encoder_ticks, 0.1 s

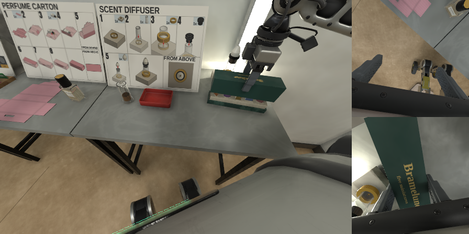R joints 126 81 -113 115 -80 99 -21, 355 -369 105, 0 0 -100, -82 57 0, 60. L joints -26 132 37 82 126 -98 17, 432 367 255, 0 0 -100, 0 -100 0, 110. Torso joints 238. Base. Head -20 52. Camera 111 -26 345, 58 -21 -78, -34 -94 0
3479,2966,766,3360,1142,3173,1808,60,1751,3549,2472,2978,3484,933,2244,110,238,0,0,2048,1821,2634

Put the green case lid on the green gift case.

3463,2971,760,3367,1129,3155,1807,50,1751,3549,2472,2978,3484,933,2244,110,238,0,0,2048,1823,2634
